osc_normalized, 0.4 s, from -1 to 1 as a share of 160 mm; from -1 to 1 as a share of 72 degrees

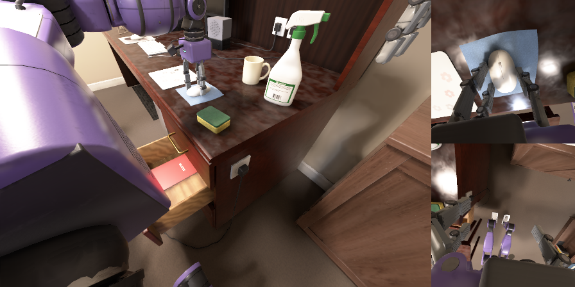R 586 59 1012, 0 0 -100, 0 -100 0, 128. L 500 598 797, 0 0 -100, 0 -100 0, 56. Camera 221 66 1097, 39 57 -73, 83 -56 0

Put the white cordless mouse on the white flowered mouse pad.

[0.000, 0.000, 0.000, 0.000, 0.000, 0.000, -1.00, 0.000, 0.010, 0.036, 0.000, 0.000, 0.000, 0.27]
